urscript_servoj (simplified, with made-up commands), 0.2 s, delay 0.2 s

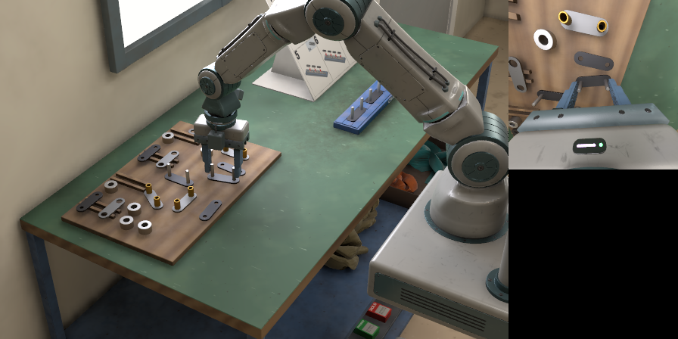R joints -23 40 -20 99 20 44 68, 586 83 41, 0 1 -100, -96 -26 -1, 58. Torso joints 494. Base. Camera -254 1257 1058, 44 -69 -58, -85 -53 -2
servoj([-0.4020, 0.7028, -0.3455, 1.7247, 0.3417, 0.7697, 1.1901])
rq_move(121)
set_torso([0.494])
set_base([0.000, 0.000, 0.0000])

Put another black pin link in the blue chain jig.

servoj([-0.3949, 0.6405, -0.3578, 1.7278, 0.3093, 0.8255, 1.1616])
rq_move(146)
set_base([0.000, 0.000, 0.0004])
